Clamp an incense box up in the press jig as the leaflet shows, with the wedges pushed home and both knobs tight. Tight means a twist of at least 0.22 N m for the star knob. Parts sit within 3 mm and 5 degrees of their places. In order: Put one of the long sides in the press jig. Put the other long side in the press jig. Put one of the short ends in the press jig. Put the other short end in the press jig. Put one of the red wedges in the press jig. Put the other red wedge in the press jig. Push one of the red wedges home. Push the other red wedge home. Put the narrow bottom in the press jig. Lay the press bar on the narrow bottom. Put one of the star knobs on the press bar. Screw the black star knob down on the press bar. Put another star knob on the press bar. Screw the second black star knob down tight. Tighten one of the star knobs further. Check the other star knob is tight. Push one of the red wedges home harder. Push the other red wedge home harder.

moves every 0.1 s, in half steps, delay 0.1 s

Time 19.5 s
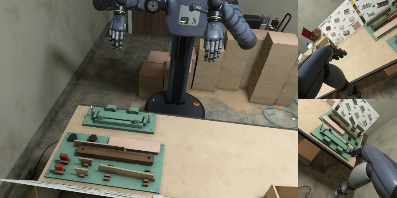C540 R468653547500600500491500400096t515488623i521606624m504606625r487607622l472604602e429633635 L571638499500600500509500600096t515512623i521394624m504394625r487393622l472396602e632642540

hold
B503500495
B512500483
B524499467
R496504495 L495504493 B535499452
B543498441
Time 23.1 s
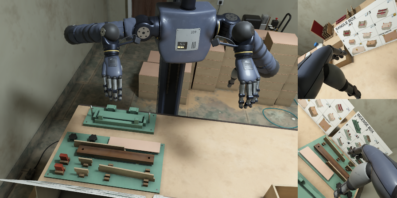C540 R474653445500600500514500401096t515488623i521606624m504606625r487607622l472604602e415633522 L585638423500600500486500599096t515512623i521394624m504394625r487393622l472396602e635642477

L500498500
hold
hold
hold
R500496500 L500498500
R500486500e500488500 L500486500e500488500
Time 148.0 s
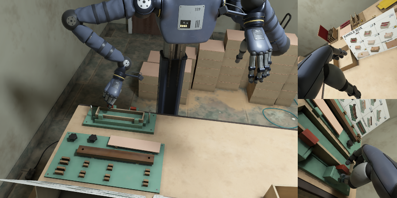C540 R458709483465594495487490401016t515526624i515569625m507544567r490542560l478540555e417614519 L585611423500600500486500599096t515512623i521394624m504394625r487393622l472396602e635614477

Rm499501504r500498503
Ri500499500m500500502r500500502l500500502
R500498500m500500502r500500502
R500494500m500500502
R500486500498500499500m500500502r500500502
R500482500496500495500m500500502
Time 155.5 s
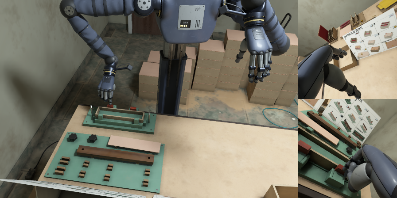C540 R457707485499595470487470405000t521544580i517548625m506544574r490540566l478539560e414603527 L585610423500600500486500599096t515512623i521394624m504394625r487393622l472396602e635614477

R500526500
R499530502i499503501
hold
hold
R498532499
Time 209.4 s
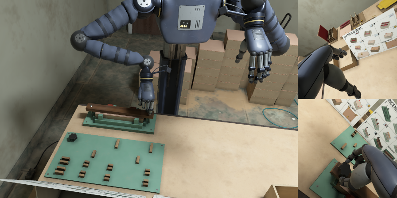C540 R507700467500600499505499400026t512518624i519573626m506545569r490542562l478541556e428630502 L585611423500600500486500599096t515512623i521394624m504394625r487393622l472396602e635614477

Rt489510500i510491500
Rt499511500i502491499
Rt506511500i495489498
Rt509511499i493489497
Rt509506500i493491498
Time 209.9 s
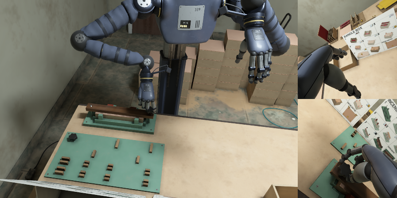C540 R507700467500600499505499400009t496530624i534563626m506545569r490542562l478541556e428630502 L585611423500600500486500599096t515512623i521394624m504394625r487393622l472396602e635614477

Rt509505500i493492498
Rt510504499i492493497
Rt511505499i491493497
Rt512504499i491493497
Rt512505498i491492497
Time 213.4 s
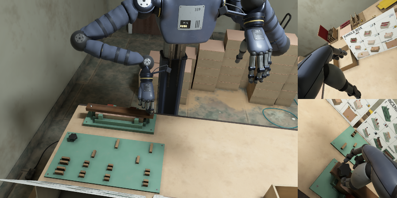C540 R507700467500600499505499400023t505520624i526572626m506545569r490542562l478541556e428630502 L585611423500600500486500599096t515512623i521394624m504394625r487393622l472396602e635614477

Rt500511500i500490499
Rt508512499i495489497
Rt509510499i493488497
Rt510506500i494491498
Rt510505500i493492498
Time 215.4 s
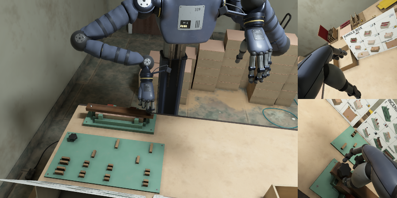C540 R507700467500600499505499400021t501522625i529570626m506545569r490542562l478541556e428630502 L585611423500600500486500599096t515512623i521394624m504394625r487393622l472396602e635614477

Rt505511499i496490498
Rt508511499i493489497
Rt509506500i494491498
Rt509505500i494492498
Rt510505500i493493498
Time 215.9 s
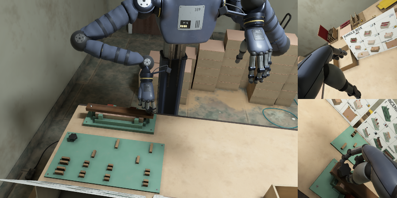C540 R507700467500600499505499400008t497530624i533563625m506545569r490542562l478541556e428630502 L585611423500600500486500599096t515512623i521394624m504394625r487393622l472396602e635614477

Rt511504499i491493497
Rt513505499i491493497
Rt514506498i491493497
Rt514507498i492492497
Rt512508498i492491497
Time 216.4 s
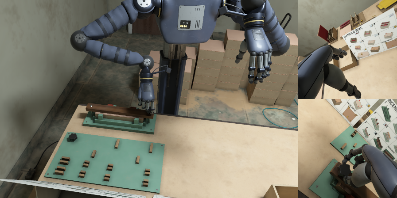C540 R507700467500600499505499400016t504525624i525568626m506545569r490542562l478541556e428630502 L585611423500600500486500599096t515512623i521394624m504394625r487393622l472396602e635614477

Rt510510498i494490497
Rt505499500i496500500
Rt503496500i499503500
Rt501495500i500504500
R502500501t496497500i505502500
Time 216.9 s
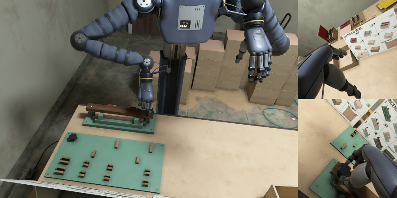C540 R507700467500600499505499400022t513521624i515571626m506545569r490542562l478541556e428630502 L585611423500600500486500599096t515512623i521394624m504394625r487393622l472396602e635614477

Rt487502500i512498500
Rt482507500i517493500
Rt484510500i515491500
Rt492510499i507491499
Rt502511500i499490499
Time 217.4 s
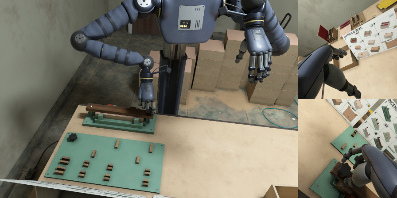C540 R507700467500600499505499400018t497523624i532568626m506545569r490542562l478541556e428630502 L585611423500600500486500599096t515512623i521394624m504394625r487393622l472396602e635614477

Rt508511500i494489498
Rt510507500i494491498
Rt509505500i494492498
Rt510505499i494493497
Rt511504499i493494497
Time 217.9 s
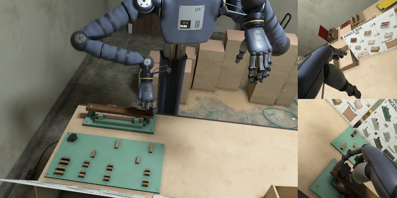C540 R507700467500600499505499400008t498530624i532562626m506545569r490542562l478541556e428630502 L585611423500600500486500599096t515512623i521394624m504394625r487393622l472396602e635614477

Rt512504499i491494497
Rt513505499i490494498
Rt514506498i491493497
Rt513508498i492492497
Rt512510498i494491497
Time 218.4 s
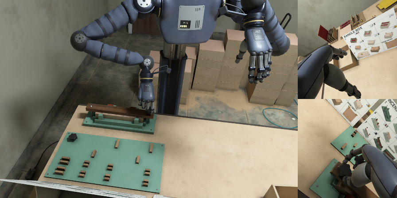C540 R507700467500600499505499400018t506524624i522568626m506545569r490542562l478541556e428630502 L585611423500600500486500599096t515512623i521394624m504394625r487393622l472396602e635614477

Rt506500500i495500500
Rt504498500i498502500
Rt502496500i499504500
Rt498497500i503503500
Rt490500500i509500500
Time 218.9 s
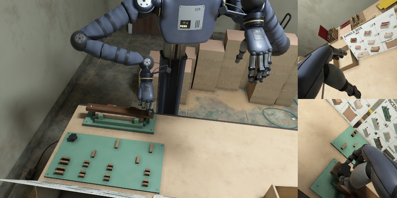C540 R507700467500600499505499400023t515520624i515572625m506545569r490542562l478541556e428630502 L585611423500600500486500599096t515512623i521394624m504394625r487393622l472396602e635614477

Rt483505500i516495500
Rt482509500i517491500
Rt489510500i510491500
Rt499511499i502491499
Rt506512499i495490498
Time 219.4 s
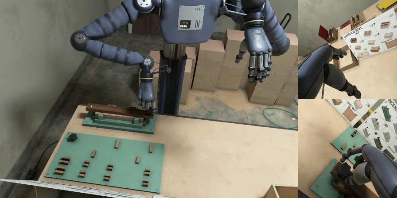C540 R507700467500600499505499400015t495525625i534566626m506545569r490542562l478541556e428630502 L585611423500600500486500599096t515512623i521394624m504394625r487393622l472396602e635614477

Rt508511499i493489497
Rt508505500i494492498
Rt509504500i494493498
Rt510503500i493494498
Rt511503499i492494497
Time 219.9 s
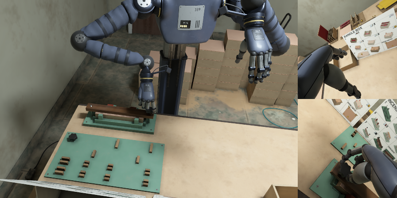C540 R507700467500600499505499400008t498531624i532562625m506545569r490542562l478541556e428630502 L585611423500600500486500599096t515512623i521394624m504394625r487393622l472396602e635614477

Rt512504499i491494497
Rt513505498i491494497
Rt513507498i491493497
Rt512509498i493492498
Rt510510498i495491498
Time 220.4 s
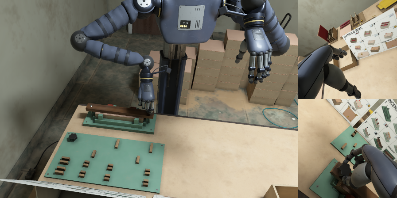C540 R507700467500600499505499400018t508524624i521568625m506545569r490542562l478541556e428630502 L585611423500600500486500599096t515512623i521394624m504394625r487393622l472396602e635614477

Rt504498500i497501500
Rt502496500i499504500
Rt500496500i501504500
Rt493498500i507502500
Rt486502500i514498500
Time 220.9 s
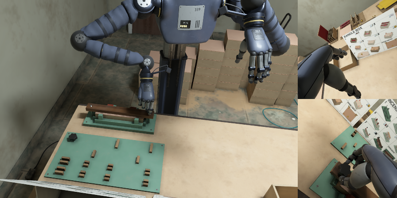C540 R507700467500600499505499400024t515520624i515572625m506545569r490542562l478541556e428630502 L585611423500600500486500599096t515512623i521394624m504394625r487393622l472396602e635614477

Rt481507500i517493500
Rt486510500i513491500
Rt494510499i505491499
Rt504511499i498490498
Rt508511499i494489497
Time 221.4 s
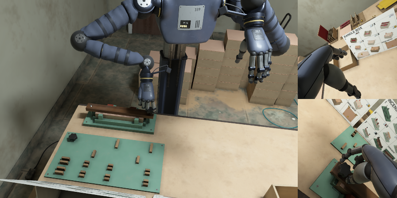C540 R507700467500600499505499400012t495527624i534564625m506545569r490542562l478541556e428630502 L585611423500600500486500599096t515512623i521394624m504394625r487393622l472396602e635614477

Rt509506500i494491498
Rt508504500i494493498
Rt509504500i493494498
Rt510504500i492494498
Rt512504499i492494497
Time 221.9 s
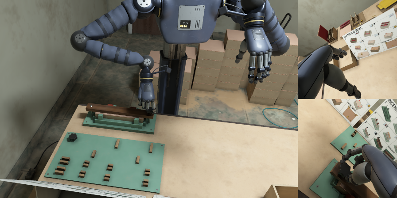C540 R507700467500600499505499400009t499530624i531563625m506545569r490542562l478541556e428630502 L585611423500600500486500599096t515512623i521394624m504394625r487393622l472396602e635614477

Rt513505498i491494497
Rt513506498i491493497
Rt513507498i492492498
Ri494491498
Rt505499500i496501500
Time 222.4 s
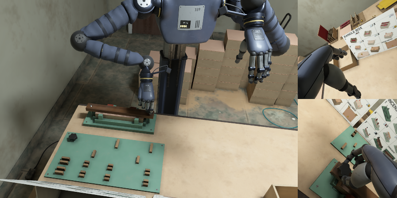C540 R507700467500600499505499400018t510523624i519568625m506545569r490542562l478541556e428630502 L585611423500600500486500599096t515512623i521394624m504394625r487393622l472396602e635614477

Rt503496500i498503500
Rt501495500i499504500
Rt497497500i504503500
Rt488500500i511500500
Rt482506500i517495500
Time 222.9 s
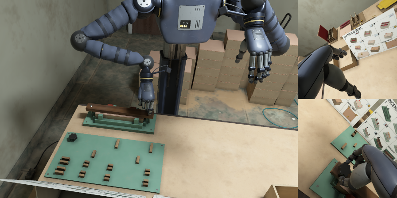C540 R507700467500600499505499400025t514519624i516573625m506545569r490542562l478541556e428630502 L585611423500600500486500599096t515512623i521394624m504394625r487393622l472396602e635614477

Rt483509500i516491500
Rt491510499i509491499
Rt500511500i500490499
Rt507511499i495489498
Rt508510500i493489498
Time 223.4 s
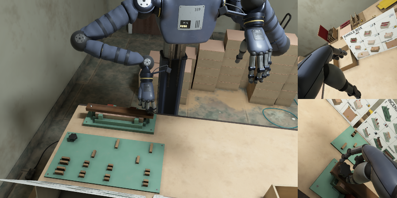C540 R507700467500600499505499400010t495529624i534563625m506545569r490542562l478541556e428630502 L585611423500600500486500599096t515512623i521394624m504394625r487393622l472396602e635614477

Rt509505500i494492498
Rt509504500i493493498
Rt511504499i493494497
Rt511504499i491494497
Rt512505498i491494497
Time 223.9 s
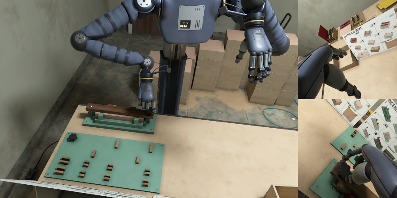C540 R507700467500600498505498400010t500529624i531564626m506545569r490542562l478541556e428630502 L585611423500600500486500599096t515512623i521394624m504394625r487393622l472396602e635614477

Rt513506498i491493497
Rt512507498i492492497
Rt511509498i493491498
hold
Rt503498500i497502500
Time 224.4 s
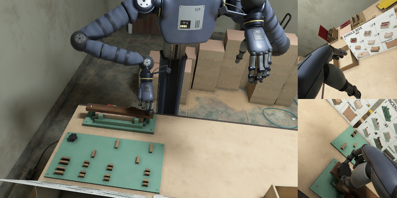C540 R507700467500600499505499400018t512523624i518569625m506545569r490542562l478541556e428630502 L585611423500600500486500599096t515512623i521394624m504394625r487393622l472396602e635614477

Rt501495500i499504500
Rt499495500i502504500
Rt492498500i508501500
Rt485503500i515497500
Rt482508500i517492500
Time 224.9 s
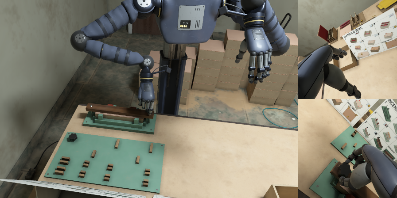C540 R507700467500600499505499400025t512518624i518573626m506545569r490542562l478541556e428630502 L585611423500600500486500599096t515512623i521394624m504394625r487393622l472396602e635614477

Rt487510500i511491500
Rt496511500i503491499
Rt505511499i496489498
Rt509511499i494489497
Rt509506500i494491498
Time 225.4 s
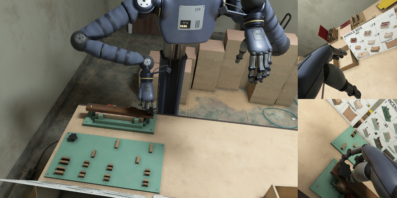C540 R507700467500600499505499400009t496530624i534563625m506545569r490542562l478541556e428630502 L585611423500600500486500599096t515512623i521394624m504394625r487393622l472396602e635614477

hold
Rt509505500i494492498
Rt509505500
Rt509505499i493492497
Rt509505499i493492497
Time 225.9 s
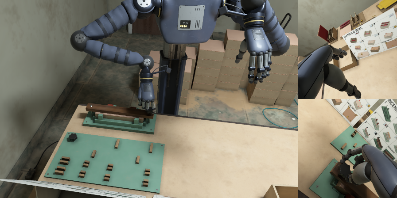C540 R507700467500600498505498400010t499529624i532564626m506545569r490542562l478541556e428630502 L585611423500600500486500599096t515512623i521394624m504394625r487393622l472396602e635614477

Rt509506499i493492497
Rt509506499i495492497
Ri495491497
Rt500499500i499500500
Rt498496500i501502500
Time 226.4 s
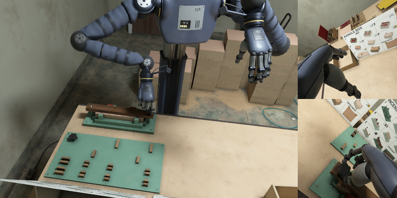C540 R507700467500600499505499400015t504526624i526567626m506545569r490542562l478541556e428630502 L585611423500600500486500599096t515512623i521394624m504394625r487393622l472396602e635614477

Rt497496500i503502500
Rt496498500i504500499
R500500500t494502500i505498500
Rt493505500i506496500
Rt494506500i505496500
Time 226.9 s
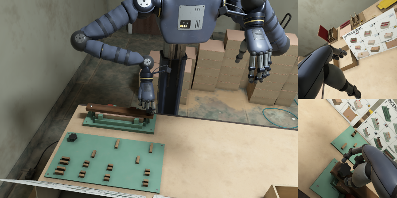C540 R507700467500600499505499400019t499523624i530569625m506545569r490542562l478541556e428630502 L585611423500600500486500599096t515512623i521394624m504394625r487393622l472396602e635614477

Rt499506500i501494499
Rt505508500i497492499
Rt509510500i494489498
Rt510506500i494491498
Rt508505500
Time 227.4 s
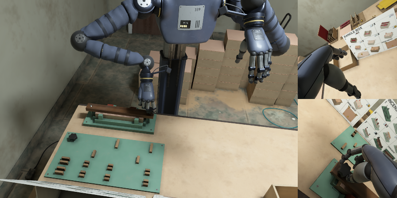C540 R507700467500600499505499400007t497531624i533562625m506545569r490542562l478541556e428630502 L585611423500600500486500599096t515512623i521394624m504394625r487393622l472396602e635614477

hold
hold
Ri495493498
hold
Rt508505500
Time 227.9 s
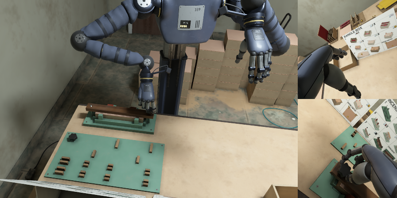C540 R507700467500600499505499400008t498530624i532562625m506545569r490542562l478541556e428630502 L585611423500600500486500599096t515512623i521394624m504394625r487393622l472396602e635614477

hold
hold
Rt505508499i495491497
Rt502505499i498495498
Rt498499500i502500499
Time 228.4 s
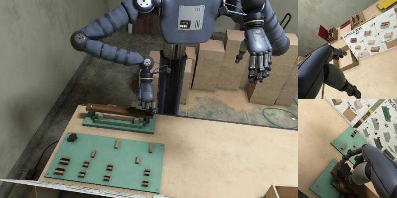C540 R507700467500600499505499400010t499529624i531563626m506545569r490542562l478541556e428630502 L585611423500600500486500599096t515512623i521394624m504394625r487393622l472396602e635614477

Rt496497500i503503500
Rt500494500i500505500
Rt507492500i493507500
Rt515492500i486508500
Rt517494500i484506500
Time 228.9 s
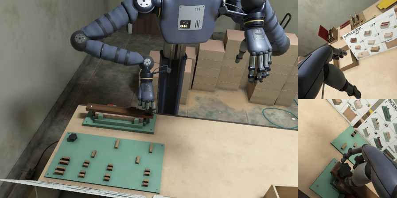C540 R507700467500600499505499400019t501523624i529569625m506545569r490542562l478541556e428630502 L585611423500600500486500599096t515512623i521394624m504394625r487393622l472396602e635614477

Rt498501500i501499500
Rt503500500i498501500m500499504r500500502l500500501
Rt504500500i496501500m500499505r500498504l501499503
R500500500t508505500l501498504
Rt504506500i495498500m500500502r500499502
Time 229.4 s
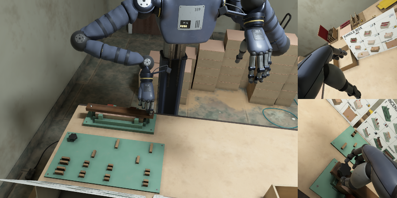C540 R507700467500600499505499400024t512520624i518574625m506544573r490541565l478540558e428630502 L585611423500600500486500599096t515512623i521394624m504394625r487393622l472396602e635614477

Rt502501500i499496500
Ri500495500
Rt502503500i500498500
Rt501509499i500495499m500500499r500500499l501500499
Rt502513498i501493498m500500497r500500497l501500497
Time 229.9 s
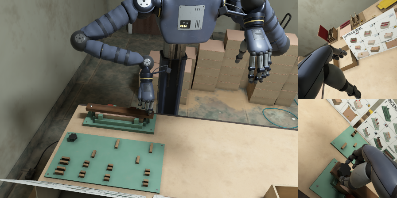C540 R507700467500600499505499400023t514520625i515572626m506544574r490540566l478539560e428630502 L585611423500600500486500599096t515512623i521394624m504394625r487393622l472396602e635614477

hold
Ri501492499m500500497r500500497
Rm500500497r500500497l501501497
Rm500500497
Ri501492498m500500497r500500497
Rm500500497r500501497l500500498
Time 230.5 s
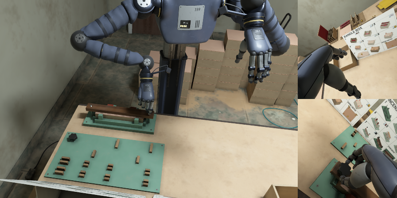C540 R507700467500600499505499400021t514522624i515571626m506544569r490540561l479540555e428630502 L585611423500600500486500599096t515512623i521394624m504394625r487393622l472396602e635614477

hold
Rm500500497r500501497l500500498
hold
hold
Rm500501498r500501499l500501499
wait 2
Rt501507499i501493499m500500501r500500501l500499501
Rt500498500i500503500m500499503r500499502l500499502
Rt499495500i501505500m500499504r500499503
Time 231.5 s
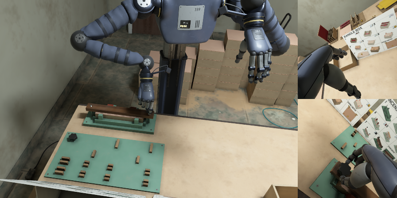C540 R507700467500600499505499400021t514522625i515571625m506545563r490541557l478540552e428630502 L585611423500600500486500599096t515512623i521394624m504394625r487393622l472396602e635614477

Rt494497500i506504500l501500502
Rt487501500i513499500m500500502r500500502l501500502
Rt482507500i517493500m500500502r500500502
Rt485509499i515491500l500500502
Rt494510499i506491499m500500502r500500502
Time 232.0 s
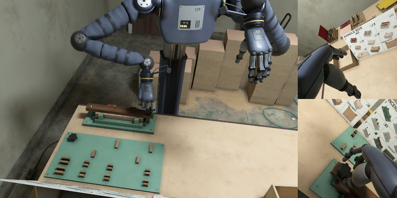C540 R507700467500600499505499400021t498521625i531571625m506544568r490541561l479540555e428630502 L585611423500600500486500599096t515512623i521394624m504394625r487393622l472396602e635614477

Rt503511500i498490499
Rt507511500i493489498
Rt509507501m500500501
Ri495494498l501500501
Rt509504500i494495498
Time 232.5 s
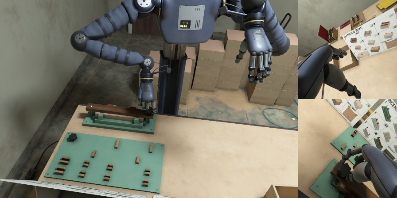C540 R507700467500600499505499400008t497530625i532563625m506544570r490541563l479540556e428630502 L585611423500600500486500599096t515512623i521394624m504394625r487393622l472396602e635614477

Rt511503500i493496498r500499501
Rt512503499i491496498
Rt513504499i491495498
Rt514506498i491494498
Rt513508498i492493498
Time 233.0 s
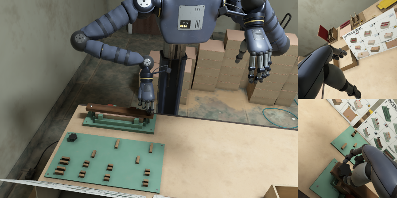C540 R507700467500600499505499400017t505524625i523568625m506544570r490540564l479540557e428630502 L585611423500600500486500599096t515512623i521394624m504394625r487393622l472396602e635614477

Rt511509498m500500501
Rt506500500i496502500
Rt504497500i498505500
Rt502496500i498506500
Rt497497500i502504500
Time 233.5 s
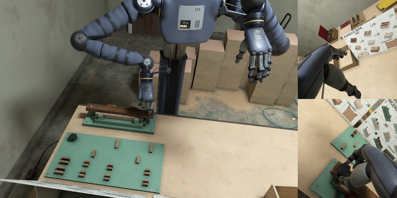C540 R507700467500600499505499400023t515520625i514572625m506544571r490540564l479540557e428630502 L585611423500600500486500599096t515512623i521394624m504394625r487393622l472396602e635614477

Rt489499500i510501500
Rt482504500i518495500
Rt481509499i518492500
Rt488510499i511491500
Rt499511500i502490499
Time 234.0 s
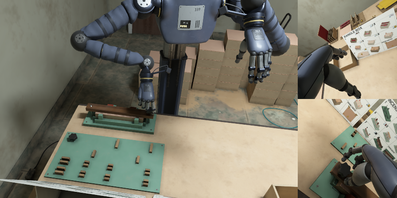C540 R507700467500600499505499400019t496523625i533570625m506544571r490540564l479540557e428630502 L585611423500600500486500599096t515512623i521394624m504394625r487393622l472396602e635614477

Rt506512500i495489498
Rt508511500i493489498
Rt508505500i495494498
Rt509503500i495495498
Rt510503500i494496498
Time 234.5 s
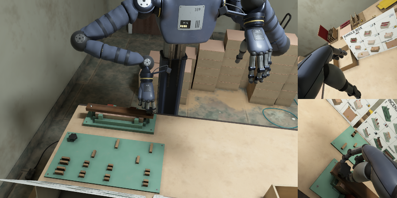C540 R507700467500600499505499400007t498531625i531563625m506544571r490540564l479540557e428630502 L585611423500600500486500599096t515512623i521394624m504394625r487393622l472396602e635614477

Rt511503499i492496498
Rt512504499i491496498
Rt513505498i491495498
Rt513506498i492494498
Rt512508498i493493498
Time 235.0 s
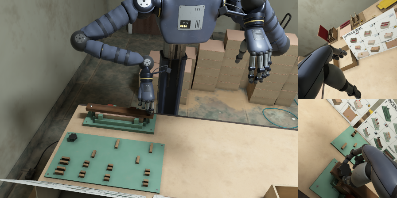C540 R507700467500600499505499400017t507524625i521568625m506544571r490540564l479540557e428630502 L585611423500600500486500599096t515512623i521394624m504394625r487393622l472396602e635614477

hold
Rt504498500i496504500
Rt502495500i498507501
Rt500495500i500506500
Rt492497500i507503500
